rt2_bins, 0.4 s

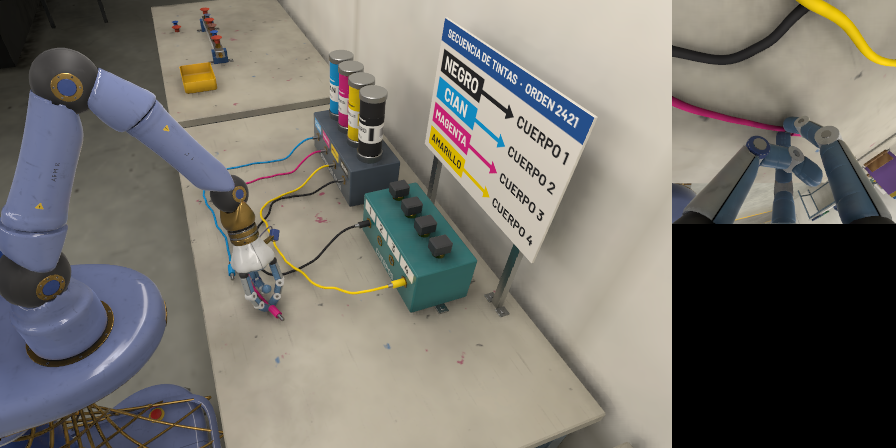R 445 -39 875, 12 -41 -91, 25 -87 42, 17, tips 0 28 99, 8 3 147, -11 5 149. Camera 376 -669 1673, 25 69 -68, 94 -33 1

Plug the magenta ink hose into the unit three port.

0 129 128 140 128 128 128 255 128 128 129 127 131 128 128 128 128
